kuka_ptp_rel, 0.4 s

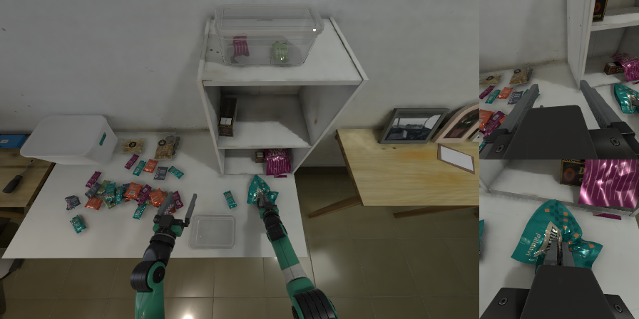R joints -12 15 45 -20 -13 23, 467 -120 19, 73 8 -68, 10 -99 0, 7. L joints 10 -15 119 23 -39 -23, 412 211 249, 92 -8 -37, -9 -100 0, 80. Torso joints 371. Base. Head 0 63. Camera 264 0 838, 46 0 -89, 0 -100 0

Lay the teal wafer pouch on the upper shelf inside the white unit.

R: PTP_REL {A1 -0.28, A2 -3.55, A3 8.98, A4 3.84, A5 -5.66, A6 -3.82}
R: GRIP(4.8)
